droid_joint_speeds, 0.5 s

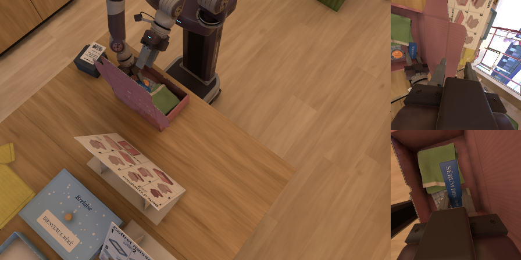R joints -26 38 37 79 68 22 -122, 448 88 112, 9 44 -90, 99 -11 4, 29. L joints 0 -19 32 116 -2 7 92, 468 191 402, 70 0 -72, 72 0 70, 45. Torso joints 806. Base. Camera 864 704 1355, -31 -20 -93, -63 78 4

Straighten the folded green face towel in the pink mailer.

[-0.30, 0.55, -0.79, 0.19, -1.22, -0.17, 1.35, 0.75, 0.00, 0.01, -0.01, -0.01, 0.01, 0.01, -0.01, 0.52, 0.000, 0.000, 0.000, 0.000]
